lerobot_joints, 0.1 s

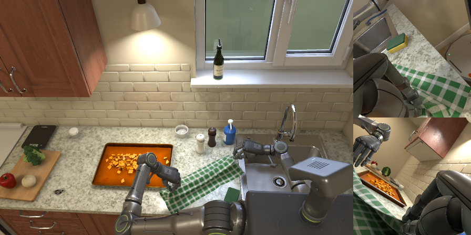R joints 37 -8 63 73 -71 -78, 670 143 1000, 8 69 -72, 9 72 69, 0, tips 17 46 149, 25 60 149, 5 60 149, -15 57 145, -33 60 130. L joints 6 57 98 94 -93 -78, 445 493 985, 0 1 -100, 2 100 1, 0, tips 16 -46 149, 26 -60 149, 5 -57 149, -15 -58 145, -33 -60 130. Torso joints 875. Camera -384 311 2292, 73 11 -68, 9 -99 -7
{"right_j1.pos": 36.6, "right_j2.pos": -8.4, "right_j3.pos": 63.5, "right_j4.pos": 73.5, "right_j5.pos": -70.6, "right_j6.pos": -78.0, "right_grip.pos": 0, "right_thumb_x.pos": 16.7, "right_thumb_y.pos": 46.0, "right_thumb_z.pos": 149.4, "right_index_x.pos": 24.8, "right_index_y.pos": 59.8, "right_index_z.pos": 149.3, "right_middle_x.pos": 4.8, "right_middle_y.pos": 60.0, "right_middle_z.pos": 148.7, "right_ring_x.pos": -15.1, "right_ring_y.pos": 57.1, "right_ring_z.pos": 144.8, "right_little_x.pos": -33.0, "right_little_y.pos": 59.8, "right_little_z.pos": 130.1, "left_j1.pos": 5.7, "left_j2.pos": 57.2, "left_j3.pos": 98.5, "left_j4.pos": 94.5, "left_j5.pos": -93.3, "left_j6.pos": -78.0, "left_grip.pos": 0, "left_thumb_x.pos": 16.1, "left_thumb_y.pos": -45.7, "left_thumb_z.pos": 148.7, "left_index_x.pos": 25.5, "left_index_y.pos": -59.7, "left_index_z.pos": 149.4, "left_middle_x.pos": 5.4, "left_middle_y.pos": -56.9, "left_middle_z.pos": 148.5, "left_ring_x.pos": -14.7, "left_ring_y.pos": -57.8, "left_ring_z.pos": 145.0, "left_little_x.pos": -33.2, "left_little_y.pos": -60.0, "left_little_z.pos": 129.8, "t1.pos": 874.7}

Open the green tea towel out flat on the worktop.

{"right_j1.pos": 35.3, "right_j2.pos": -7.3, "right_j3.pos": 60.9, "right_j4.pos": 77.5, "right_j5.pos": -73.3, "right_j6.pos": -82.9, "right_grip.pos": 0, "right_thumb_x.pos": 19.1, "right_thumb_y.pos": 62.2, "right_thumb_z.pos": 144.5, "right_index_x.pos": 24.1, "right_index_y.pos": 52.9, "right_index_z.pos": 146.4, "right_middle_x.pos": 5.0, "right_middle_y.pos": 57.8, "right_middle_z.pos": 147.5, "right_ring_x.pos": -15.1, "right_ring_y.pos": 57.1, "right_ring_z.pos": 144.8, "right_little_x.pos": -32.8, "right_little_y.pos": 60.2, "right_little_z.pos": 130.1, "left_j1.pos": 3.6, "left_j2.pos": 55.8, "left_j3.pos": 99.7, "left_j4.pos": 93.0, "left_j5.pos": -92.2, "left_j6.pos": -78.4, "left_grip.pos": 0, "left_thumb_x.pos": 18.8, "left_thumb_y.pos": -58.2, "left_thumb_z.pos": 145.1, "left_index_x.pos": 24.6, "left_index_y.pos": -52.3, "left_index_z.pos": 146.7, "left_middle_x.pos": 5.5, "left_middle_y.pos": -56.2, "left_middle_z.pos": 148.2, "left_ring_x.pos": -14.8, "left_ring_y.pos": -57.7, "left_ring_z.pos": 145.0, "left_little_x.pos": -33.1, "left_little_y.pos": -59.9, "left_little_z.pos": 129.8, "t1.pos": 874.7}
